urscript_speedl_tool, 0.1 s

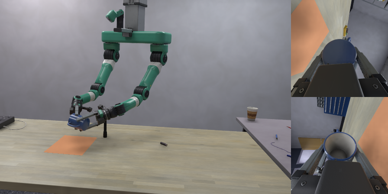R -380 432 1438, 23 26 -94, -11 96 24, 80. L -354 446 1415, -88 30 -37, -5 -83 -56, 76. Base. Camera 585, 1 19 98, 100 -3 0

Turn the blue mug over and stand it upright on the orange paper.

speedl(in_tool([0.005, 0.001, 0.025, 0.00, 0.00, 0.00]), a=5) # right
rq_move(0) # right
speedl(in_tool([0.000, 0.000, 0.000, 0.00, 0.00, 0.00]), a=5) # left
rq_move(44) # left
set_base([0.000, 0.000, 0.00])
